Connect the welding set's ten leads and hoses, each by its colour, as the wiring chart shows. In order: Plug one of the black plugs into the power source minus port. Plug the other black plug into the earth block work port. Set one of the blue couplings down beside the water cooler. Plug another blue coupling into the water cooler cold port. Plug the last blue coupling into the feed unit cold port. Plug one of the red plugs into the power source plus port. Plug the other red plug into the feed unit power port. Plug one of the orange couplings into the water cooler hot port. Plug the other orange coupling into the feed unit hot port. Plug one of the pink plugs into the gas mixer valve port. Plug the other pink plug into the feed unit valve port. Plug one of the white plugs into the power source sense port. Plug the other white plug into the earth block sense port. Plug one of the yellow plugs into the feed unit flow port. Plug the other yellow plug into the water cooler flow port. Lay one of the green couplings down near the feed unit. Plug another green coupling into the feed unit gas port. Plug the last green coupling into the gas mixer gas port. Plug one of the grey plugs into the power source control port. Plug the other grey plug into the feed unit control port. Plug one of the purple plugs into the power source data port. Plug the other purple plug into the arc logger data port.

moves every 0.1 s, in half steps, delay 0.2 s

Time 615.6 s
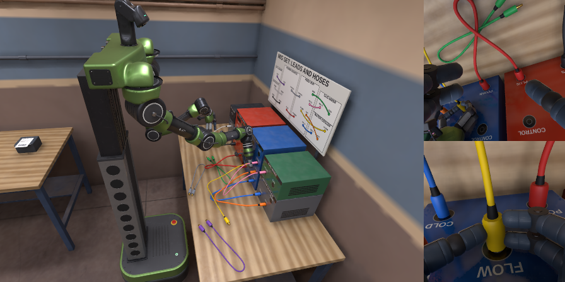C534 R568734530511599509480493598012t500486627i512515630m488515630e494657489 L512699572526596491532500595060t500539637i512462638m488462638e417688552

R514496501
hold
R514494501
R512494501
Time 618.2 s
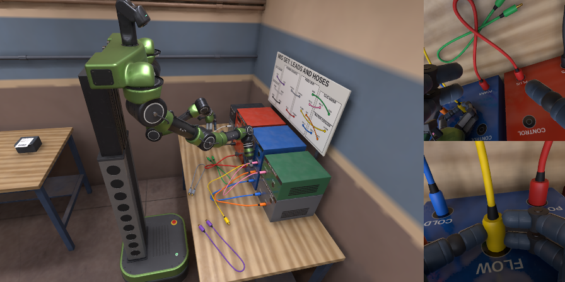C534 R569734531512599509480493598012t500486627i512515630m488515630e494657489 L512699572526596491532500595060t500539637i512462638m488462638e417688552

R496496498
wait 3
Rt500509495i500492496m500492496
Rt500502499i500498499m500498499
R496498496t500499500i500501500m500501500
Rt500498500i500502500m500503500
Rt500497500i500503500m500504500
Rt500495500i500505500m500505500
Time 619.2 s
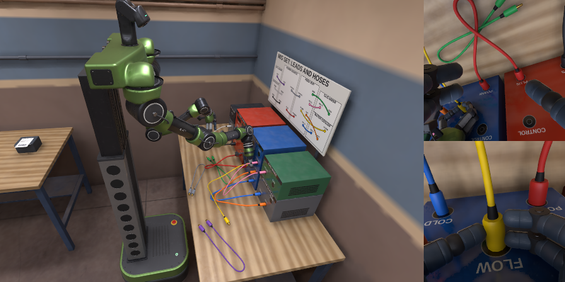C534 R569734531512599509480493598016t500484628i512517631m488517631e494657489 L512699572526596491532500595060t500539637i512462638m488462638e417688552

R498498498t500494501
Rt500496501
hold
hold
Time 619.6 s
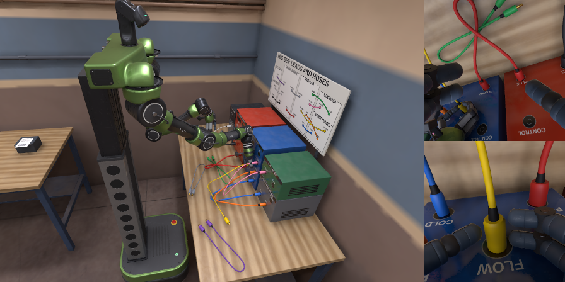C534 R569734530512599509480493598026t500478629i512521631m488521631e494657489 L512699572526596491532500595060t500539637i512462638m488462638e417688552

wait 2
R496490498t500499501
R490480500500500498500t500498501i500501500m500501500
R478466501502500496500
R466456500502500494500t500498500i500502500m500502500
R446454495504498494500
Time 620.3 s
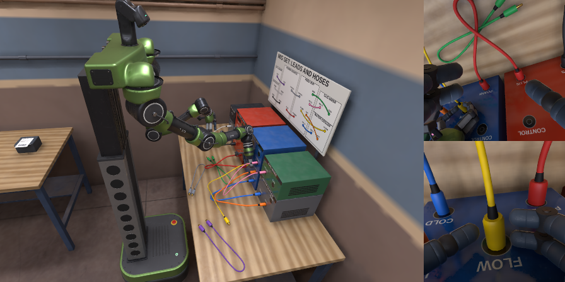C534 R569732531512599509480493598028t500477630i512522631m488522631e492659488 L512699572526596491532500595060t500539637i512462638m488462638e417688552

R427456487506496494500
R415464476506494494500
R410470468508494494500t500499500i500501500m500501500
R414476454508494494500
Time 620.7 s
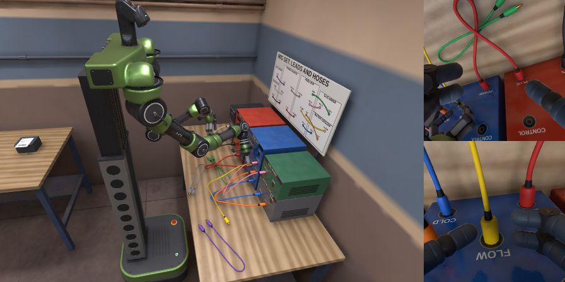C534 R560725530516598512479492597031t500475630i512524631m488523631e482670482 L512699572526596491532500595060t500539637i512462638m488462638e417688552

R419482440508494494500
R428488427506494494500
R438492421506492494500
R446494423506494494500
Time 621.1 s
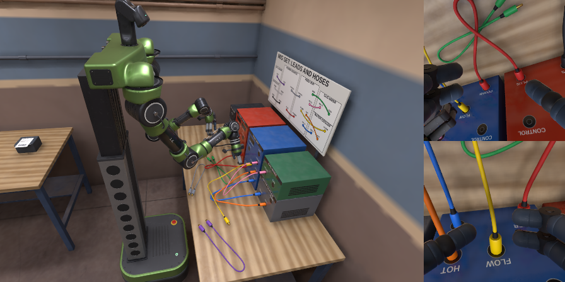C534 R547722523519597516475489596033t500474630i512524631m488524631e468680471 L512699572526596491532500595060t500539637i512462638m488462638e417688552

R455494430504494494500i500501500
R463496446504496496500
R474496461
R485498479
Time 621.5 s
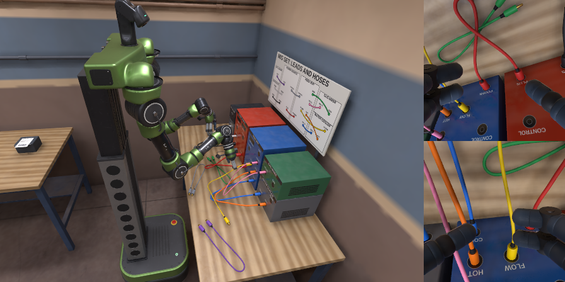C534 R539721511522595520471487595033t500474630i512525631m488524631e458685460 L512699572526596491532500595060t500539637i512462638m488462638e417688552

hold
hold
hold
R498498498
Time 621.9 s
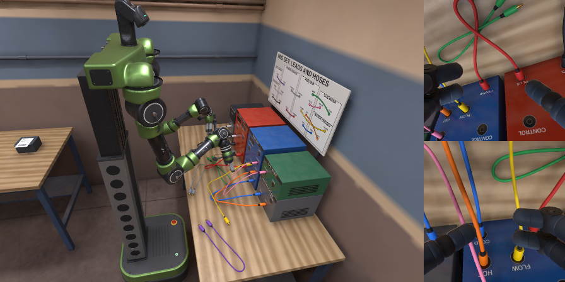C534 R537720508522595521470486595033t500474630i512525631m488524631e456686458 L512699572526596491532500595060t500539637i512462638m488462638e417688552

R498490498e500490500 L498488498e502490500
R498474498e500476500 L498474498e502474500
R498454498e500458500 L498454498e504458500
R498438498e500448500 L498438498e506448500
R498432498e502444502 L498430500e508444502
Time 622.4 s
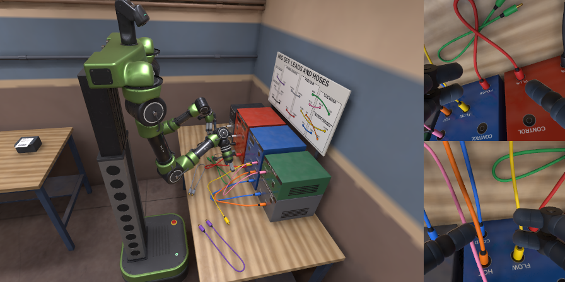C534 R537718508522595521470486595033t500474630i512525631m488524631e456683458 L512697572526596491532500595060t500539637i512462638m488462638e417685552

R498434498e502442502 L498434500e506444502
R498440500e500444500 L498440500e504444500
R498444500e500444500 L498444498e500444500
R498454500e498444498 L498454498e494444500
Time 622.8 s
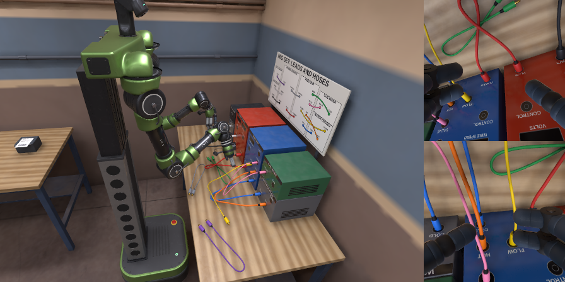C534 R537708508522595521470486595033t500474630i512525631m488524631e456674458 L512686572526596491532500595060t500539637i512462638m488462638e418676552

R498470498 L498470498
hold
hold
hold
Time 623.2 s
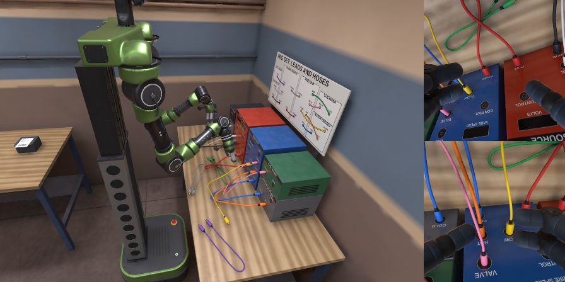C534 R537701508522595521471486595033t500474630i512525631m488524631e456667458 L512680572526596491532500595060t500539637i512462638m488462638e417669552

hold
R498500492502502498500
R497504482502506498500
R496512464504516498500
R495518448508526500500
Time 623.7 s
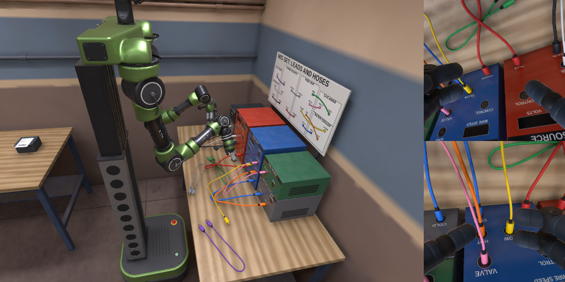C534 R537701507523595521471486595033t500474630i512525631m488524631e455667457 L512679572526596491532500595060t500539637i512462638m488462638e417669552

R495526430510534500500
R494532418512540499500
R494536412510544500500
R494536408510548500500t500499500m500501500
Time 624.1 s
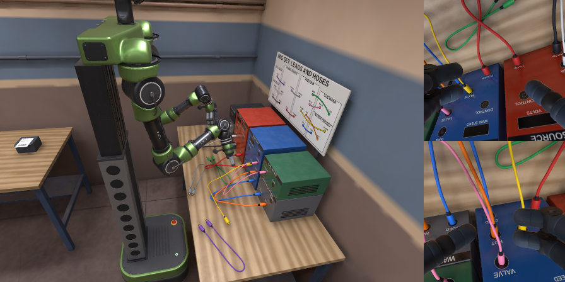C534 R536705499526594522484482597033t500474630i512525631m488524631e451668452 L512679572526596491532500595060t500539637i512462638m488462638e417669552

R494538408508550500500
R494538408508550500500
R492540410506550502500
R492542412506550502500
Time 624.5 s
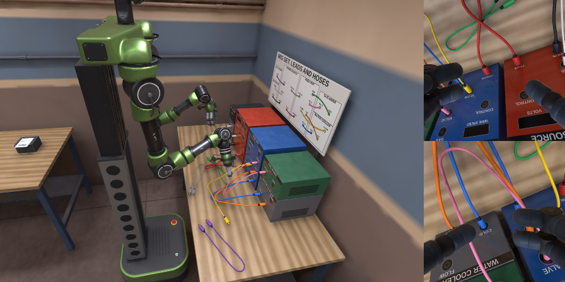C534 R536711485532593519510476597034t500474630i512525631m488525631e446669447 L512679572526596491532500595060t500539637i512462638m488462638e417669552

R490546416504550504500
R490550416504550504500
R488554420502550506500
R488558424500550508500
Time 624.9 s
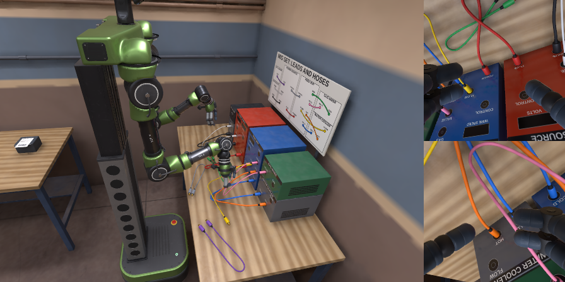C534 R535718471535593513536473589035t500474630i512525631m488525631e443669445 L512679572526596491532500595060t500539637i512462638m488462638e417669552

R489562428500550510500
R489566432498550510500
R489570436497548512500
R489572442495546514500
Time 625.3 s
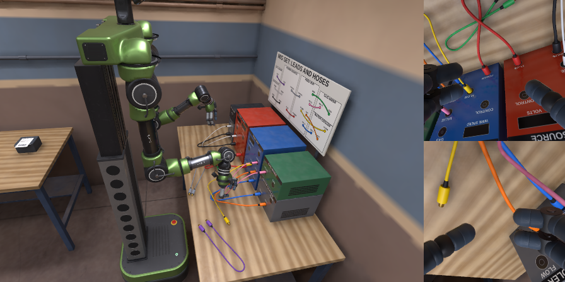C534 R533727458533594505560475576035t500474630i512525631m488525631e443669445 L512679572526596491532500595060t500539637i512462638m488462638e417669552

R492578450495544518500
R494580458493542520500
R496580468491538524500
R499572478489530525500
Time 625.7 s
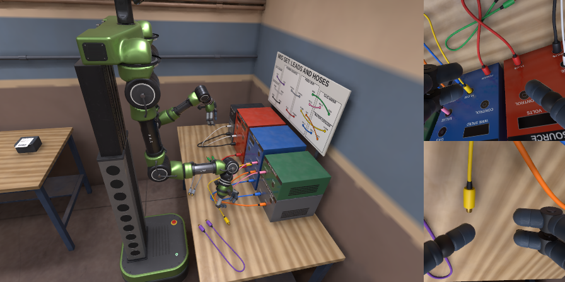C534 R532740449525597495579482558035t500474630i512525631m488525631e450669446 L512679572526596491532500595060t500539637i512462638m488462638e417669552

R501556486491522522500
R500538490493516518500
hold
hold
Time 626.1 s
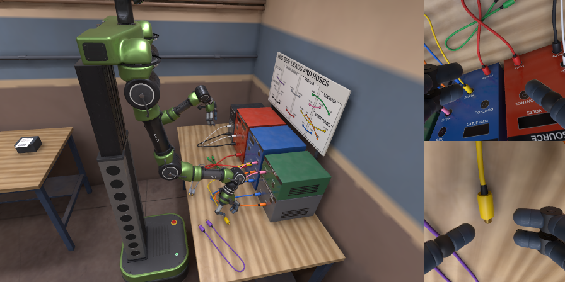C534 R532751445511599487589496545035t500474630i512525631m488525631e462667447 L512679572526596491532500595060t500539637i512462638m488462638e417669552

hold
R498500500
hold
hold
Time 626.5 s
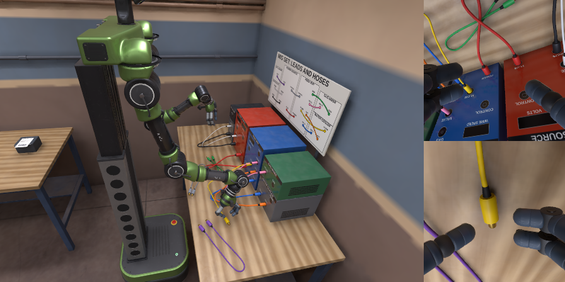C534 R532753445507599485591500542035t500474630i512525631m488525631e464666448 L512679572526596491532500595060t500539637i512462638m488462638e417669552

R498500500
R498504500
R496508500t500501500
R496510500500498500500
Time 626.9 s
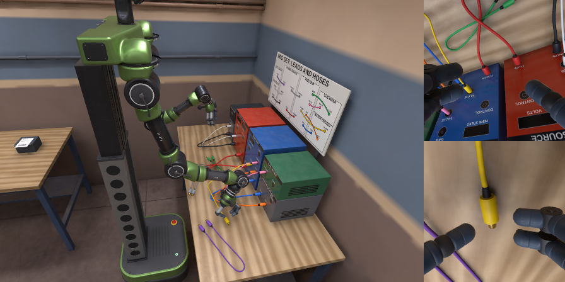C534 R532753445507599485591500542035t500474630i512525631m488525631e465666448 L512679572526596491532500595060t500539637i512462638m488462638e417669552

R494512500i500499499m500499499
R494512500t500501500i500499500
R494512498500498500500
R494512498t500503499i500498500m500498500
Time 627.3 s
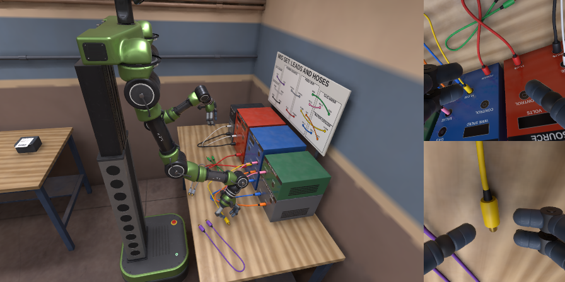C534 R531755445507599485590500543033t500474630i512525631m488525631e465666448 L512679572526596491532500595060t500539637i512462638m488462638e417669552

R496512498500498500500t500502500
R496514498500498500500t500502499
R496514498t500500501
R498512500
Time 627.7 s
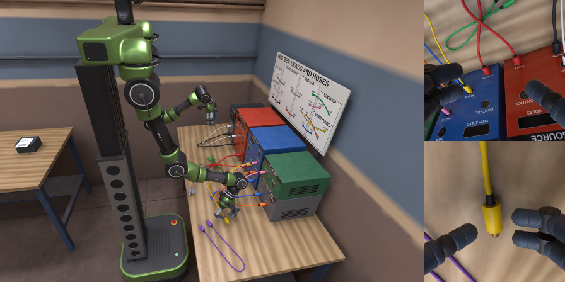C534 R531757445507599485590500543030t500477629i512523631m488523631e465666448 L512679572526596491532500595060t500539637i512462638m488462638e417669552

R498512500
R498512500
R498514500t500500499
R498514500
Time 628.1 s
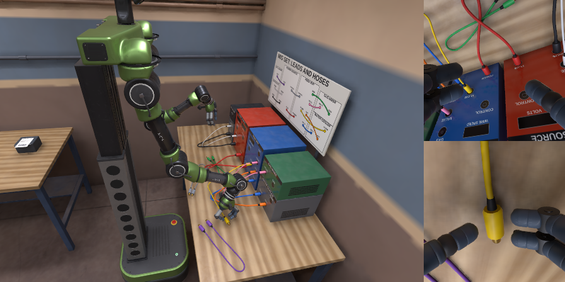C534 R531759444507599485590500544029t500476630i512523631m488523631e466665448 L512679572526596491532500595060t500539637i512462638m488462638e417669552

R496512500
R498510500
R498508500
hold
